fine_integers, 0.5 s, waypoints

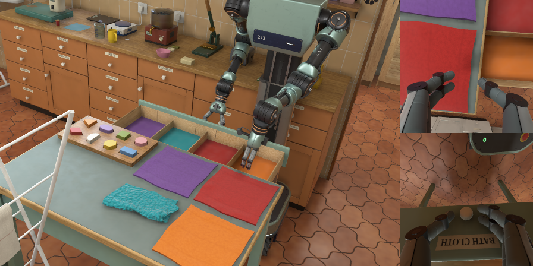R 186 -244 729, 53 -1 -85, 1 100 0, 42, tips 0 -30 146, 12 28 146, -12 30 146. L 619 100 903, 3 -10 -99, -100 -1 -3, 42, tips 0 30 145, 12 -29 146, -12 -29 147. Base. Camera 1914 430 1811, -79 -34 -52, -44 89 9
18588,-24435,72899,152,25863,-30,4218,0,-3031,14559,1152,2821,14626,-1151,2972,14629,61853,10020,90279,21866,-21781,1491,4189,0,3013,14503,1151,-2886,14649,-1152,-2887,14655,0,0,0

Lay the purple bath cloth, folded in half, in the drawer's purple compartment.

18657,-24449,82322,3463,27119,604,4206,0,-3003,14545,1151,2863,14633,-1152,2886,14607,62403,10545,91289,21992,-21910,1209,4202,0,3045,14509,1151,-2924,14656,-1152,-2925,14662,12,-5,1
